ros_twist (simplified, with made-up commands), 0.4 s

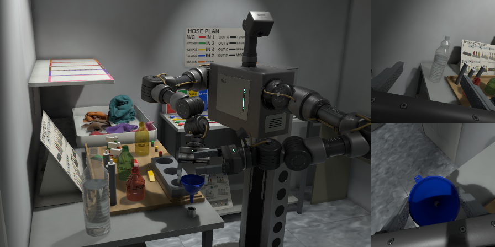R 467 219 137, 39 51 -77, 79 -61 0, 83. L 544 364 278, 85 -50 -14, -51 -86 0, 110. Base. Camera 1110 1188 695, -51 -81 -29, -85 53 2

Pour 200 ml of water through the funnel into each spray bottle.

right_twist: {linear: {x: 0.029, y: -0.043, z: 0.121}, angular: {x: 0.00, y: 0.00, z: 0.00}}
right_gripper: {position: 0.081}
left_twist: {linear: {x: 0.030, y: -0.041, z: -0.029}, angular: {x: -0.01, y: -0.02, z: 0.03}}
left_gripper: {position: 0.110}
cmd_vel: {linear: {x: 0.000, y: 0.000}, angular: {z: 0.000}}
